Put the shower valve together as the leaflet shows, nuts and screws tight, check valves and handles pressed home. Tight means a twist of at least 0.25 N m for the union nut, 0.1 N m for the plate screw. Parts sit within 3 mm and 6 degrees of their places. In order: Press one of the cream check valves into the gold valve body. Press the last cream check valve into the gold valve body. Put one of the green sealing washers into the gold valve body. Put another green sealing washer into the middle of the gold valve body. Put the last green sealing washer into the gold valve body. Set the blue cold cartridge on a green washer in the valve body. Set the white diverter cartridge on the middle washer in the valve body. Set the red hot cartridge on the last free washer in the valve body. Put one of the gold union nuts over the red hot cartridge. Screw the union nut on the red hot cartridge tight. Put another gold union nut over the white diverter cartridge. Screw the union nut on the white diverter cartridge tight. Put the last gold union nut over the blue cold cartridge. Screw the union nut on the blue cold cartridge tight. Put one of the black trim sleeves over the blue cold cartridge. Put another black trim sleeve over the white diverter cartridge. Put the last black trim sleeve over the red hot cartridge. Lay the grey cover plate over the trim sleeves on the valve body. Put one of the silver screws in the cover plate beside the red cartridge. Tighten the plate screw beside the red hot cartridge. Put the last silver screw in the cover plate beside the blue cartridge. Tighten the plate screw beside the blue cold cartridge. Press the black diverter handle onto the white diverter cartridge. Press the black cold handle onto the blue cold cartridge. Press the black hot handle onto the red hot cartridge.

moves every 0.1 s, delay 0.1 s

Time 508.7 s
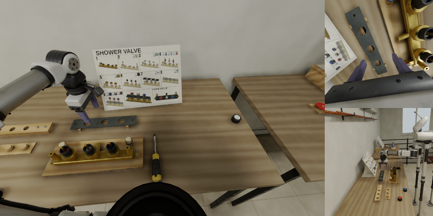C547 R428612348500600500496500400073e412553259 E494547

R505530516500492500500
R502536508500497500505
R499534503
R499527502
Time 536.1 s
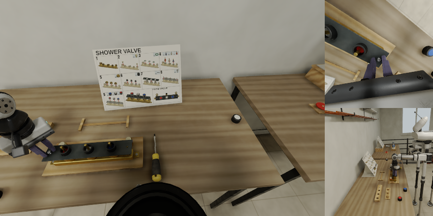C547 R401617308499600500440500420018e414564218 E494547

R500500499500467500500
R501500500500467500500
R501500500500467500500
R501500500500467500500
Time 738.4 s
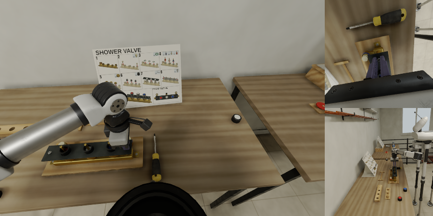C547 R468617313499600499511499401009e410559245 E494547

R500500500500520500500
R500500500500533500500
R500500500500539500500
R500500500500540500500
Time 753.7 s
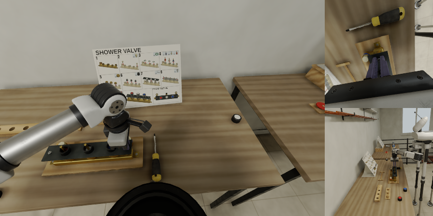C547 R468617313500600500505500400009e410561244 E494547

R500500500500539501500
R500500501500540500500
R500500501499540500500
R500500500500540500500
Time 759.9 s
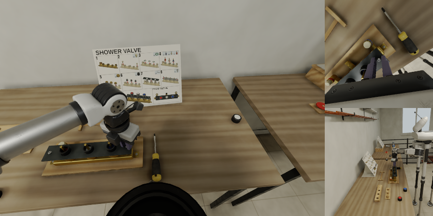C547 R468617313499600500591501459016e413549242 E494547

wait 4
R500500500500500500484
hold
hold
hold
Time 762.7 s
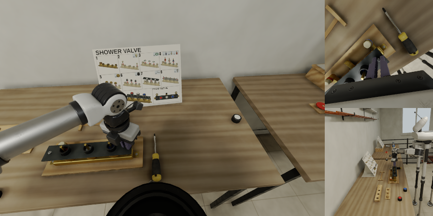C547 R468617313499600500592501460009e413549242 E494547

R500500500500522500500
R500500500500535500500
R500500500500542500500
R500500500500543501500
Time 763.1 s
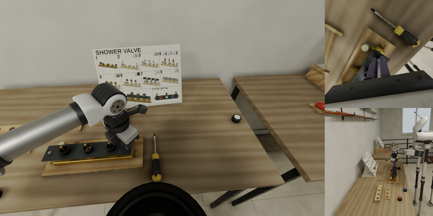C547 R468617313499600500574501432009e412552243 E494547

R500500500500543501500
R500500500500542500500
R500500500500543500500
R500500500500543500500
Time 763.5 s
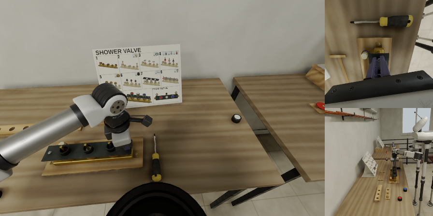C547 R468617313499600501523501403009e410559244 E494547

R500500500500543500500
R500500500500543500500
R500500500500543501500
R500500500500543501500
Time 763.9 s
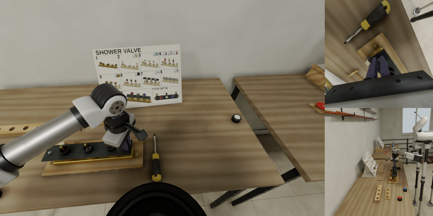C547 R468617313499600501463501407009e409565245 E494547

R500500500500542500500
R500500500499542500500
R500500500499543500500
R500500500500543500500
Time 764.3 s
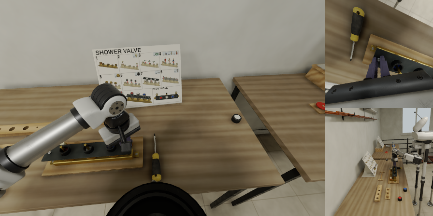C547 R468617313499600501422500437009e408570246 E494547

R500500500500543500500
R500500500500543500500
R500500500500543501500
R500500500500543501500
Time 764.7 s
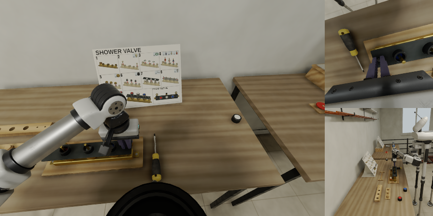C547 R468617313500600501400500500009e408576247 E494547

R500500500500537500500
R500500500500521500500
R500500500500507500500
hold
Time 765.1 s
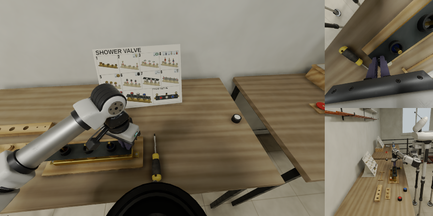C547 R468617313500600501408499539009e408580248 E494547

hold
R500500500500500500514
R500500500500500500508
hold
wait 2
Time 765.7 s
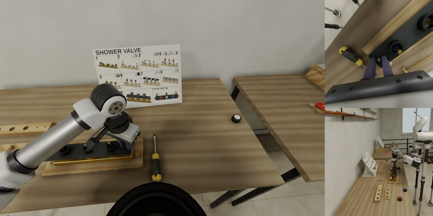C547 R468617313500600501408499540023e408580248 E494547

hold
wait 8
R500500500500495500500
R500500500500483500500
R500500500500473500500
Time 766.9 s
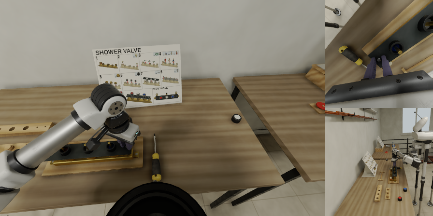C547 R468617313500600501408499538017e408580248 E494547

R500500500500468500500
R500500500500467500500
R500500500500467500500
R500500500501467500500
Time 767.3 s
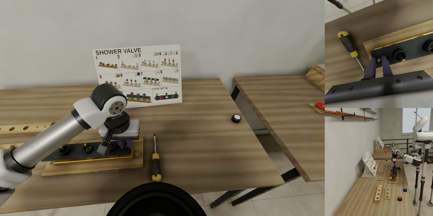C547 R468617313499600501400499492017e408576248 E494547

R500500501501466499500
R500500500500466499500
R500500500500467500500
R500500500500467500500
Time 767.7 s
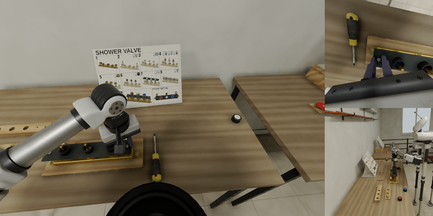C547 R468617313499600501415500448017e408572247 E494547

R500500500500467500500
R500500500500467499500
R500500500500467500500
R499500500500467500500
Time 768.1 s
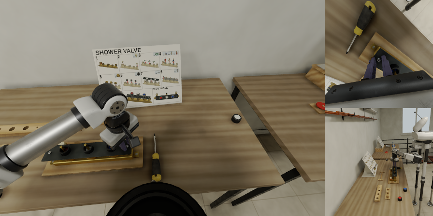C547 R468617313499600501447500415017e409568246 E494547

R500500500501467500500
R500500500501467500500
R500500500500467500500
R500500500500467499500
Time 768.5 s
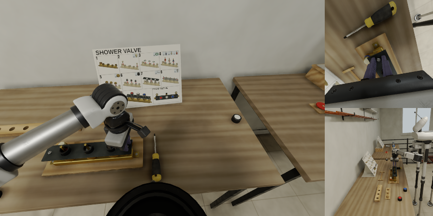C547 R468617313498600501490500400017e409564245 E494547

R500499500500467499500
R501499500501467500500
R500500500500466500500
R500500500500466500500
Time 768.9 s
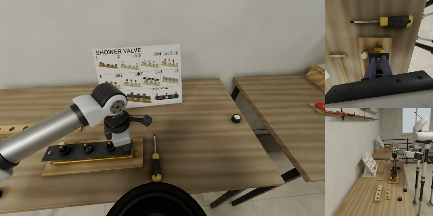C547 R468617313499600500536501407017e410559244 E494547

R500500500500467500500
R500500499500467500500
R500500499501467499500
R499500500501467500500
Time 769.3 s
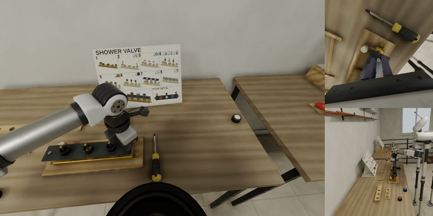C547 R468617313499600500570501429017e411554243 E494547

R500500500500472500500
R500500500500484500500
hold
R500500500500499500500
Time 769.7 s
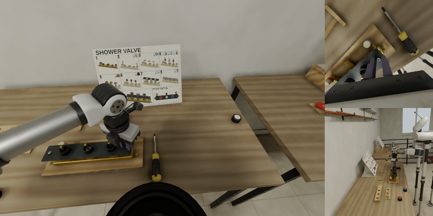C547 R468617313499600500592501460017e413550242 E494547

hold
R500500501
hold
hold
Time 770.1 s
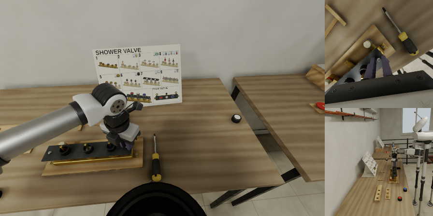C547 R468617313499600500592501460017e413550242 E494547

hold
R501500500500500500483
hold
R500500500
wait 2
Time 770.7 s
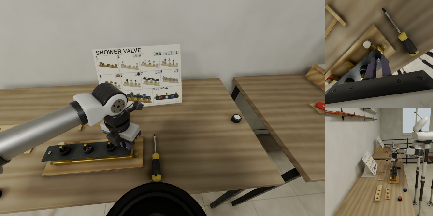C547 R468617313499600500592501460010e413550243 E494547

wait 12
R500500500
hold
hold
hold
hold
hold
R500500500500507500500
R500500500500522500500
R500500500500535500500
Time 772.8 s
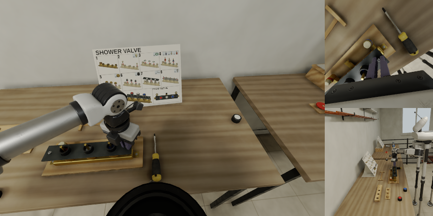C547 R468617313499600500591501458009e412550243 E494547

R500500500500542500500
R500500500500543500500
R500500500500543500500
R500500500500543500500
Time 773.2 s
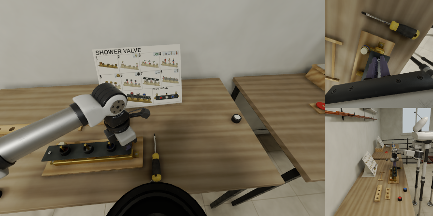C547 R468617313499600500556501417009e411556243 E494547

R500500500500543501500
R500500500500542501500
R500500500500542500500
R500500500499543500500
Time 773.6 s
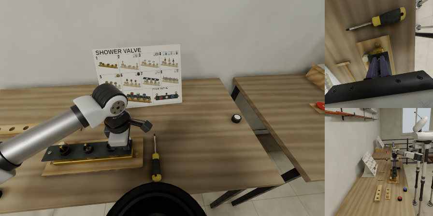C547 R468617313499600501500501400009e409562245 E494547

R500500500499543500500
R500500500500543501500
R500500500500543500500
R500500500500543500500
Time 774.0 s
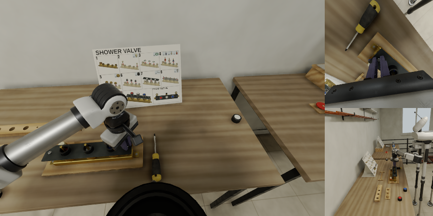C547 R468617313499600501444500417009e409568246 E494547

R500500500500543500500
R500500500500543501500
R500500500500543501500
R500500500500543500500
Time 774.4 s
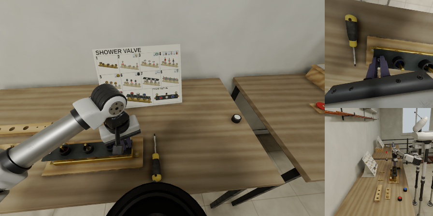C547 R468617313499600501407500464009e408574247 E494547

R500500500499543500500
R500500500499543501500
R500500500500536501500
R500500500500521500500
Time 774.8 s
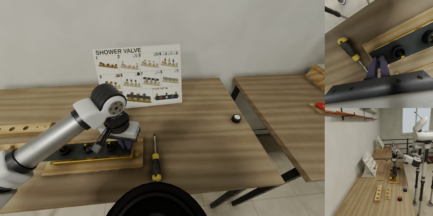C547 R468617313500600501403500523009e408578248 E494547

hold
R500500500500501500500
hold
R500500500500500500514
R500500500500500500507
hold
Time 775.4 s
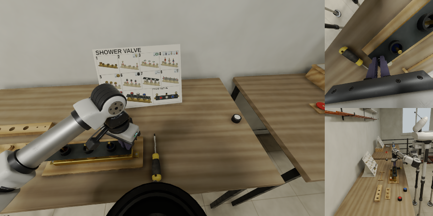C547 R468617313500600501409499540009e408580249 E494547

hold
hold
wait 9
R500500500500495500500
R500500500500483500500
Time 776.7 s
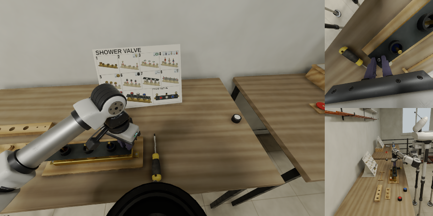C547 R468617313500600501409499540016e408580249 E494547

R500500500500473500500
R500500500500468500500
R500500500500467500500
R500500500500466500500
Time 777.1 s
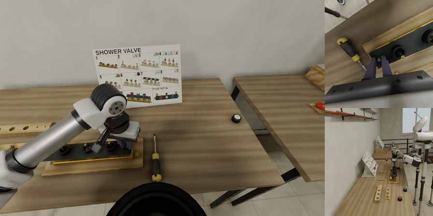C547 R468617313499600501401499516016e408577248 E494547

R500500500500466499500
R500500501501467499500
R500500500501467500500
R500500500500467500500
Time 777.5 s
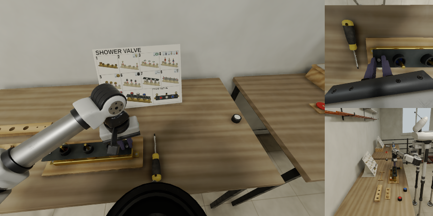C547 R468617313500600501407500464016e408574247 E494547

R500500500500467500500
R499500501500467500500
R500500500500467500500
R500500500500467499500
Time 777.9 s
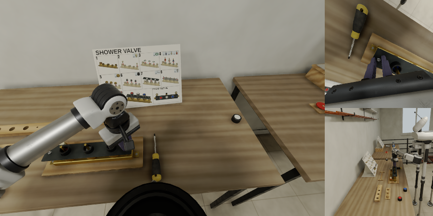C547 R468617313499600501433500426016e408569246 E494547

R500500499500467499500
R500500500501467500500
R500500500500467500500
R500500500500467500500
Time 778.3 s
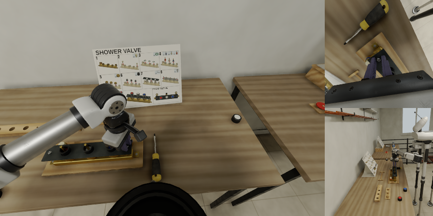C547 R468617313499600501473500404016e409565245 E494547

R501500500500466500500
R501499500501466500500
R501499500501467499500
R500500500500467499500
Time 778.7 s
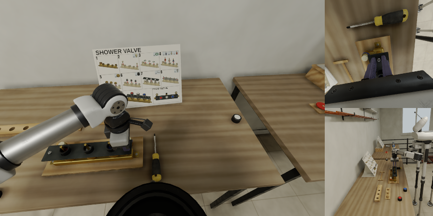C547 R468617313499600501520501402016e410560244 E494547

R500500500500467500500
R499500500500467500500
R499500500500467500500
R500500500500467500500
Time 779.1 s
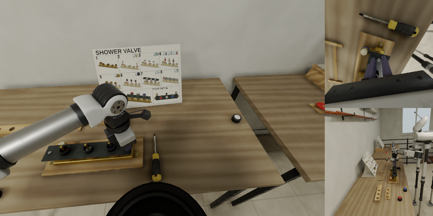C547 R468617313499600500561501421016e411555243 E494547

R500500500500467500500
R501500500501472500500
R500500500501483500500
hold
